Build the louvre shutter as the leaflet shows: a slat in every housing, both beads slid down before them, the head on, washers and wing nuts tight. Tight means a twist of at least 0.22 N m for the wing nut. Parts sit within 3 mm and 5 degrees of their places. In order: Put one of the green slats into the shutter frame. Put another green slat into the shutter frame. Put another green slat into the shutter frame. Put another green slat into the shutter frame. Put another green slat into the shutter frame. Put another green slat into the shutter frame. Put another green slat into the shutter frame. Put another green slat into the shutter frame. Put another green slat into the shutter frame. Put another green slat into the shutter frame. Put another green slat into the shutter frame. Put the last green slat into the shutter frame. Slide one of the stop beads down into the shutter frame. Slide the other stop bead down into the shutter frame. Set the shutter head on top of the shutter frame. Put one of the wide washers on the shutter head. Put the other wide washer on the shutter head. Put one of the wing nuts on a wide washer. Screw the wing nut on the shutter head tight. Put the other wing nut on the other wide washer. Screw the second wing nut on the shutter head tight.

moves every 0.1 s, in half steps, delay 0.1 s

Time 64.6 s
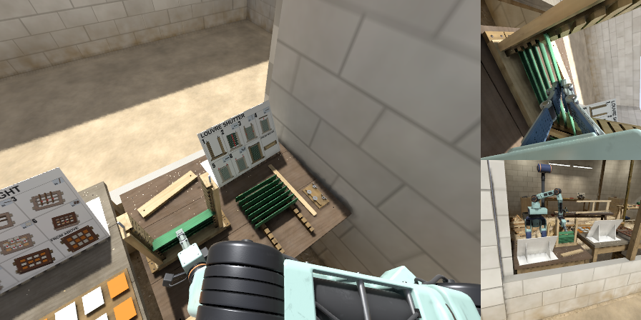C552 R451690316453550573472413542004e502569259

R489514520
R495508513
hold
hold
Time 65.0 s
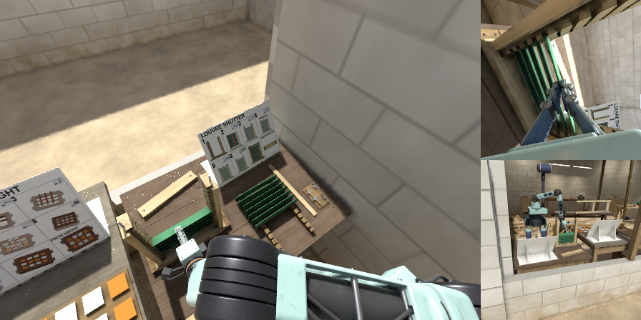C552 R449693319453550573472413542004e501573261

hold
R503500500500500500514
R503500500500500500506
R500500500
hold
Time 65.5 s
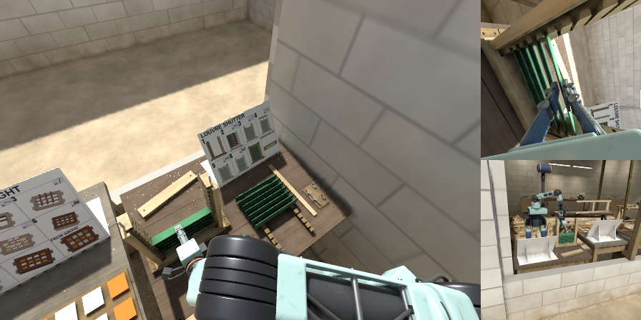C552 R449693319453550573472413542012e501573261

R511492488
R529476465497500500500
R555476467493502493500
R579494494484502484500
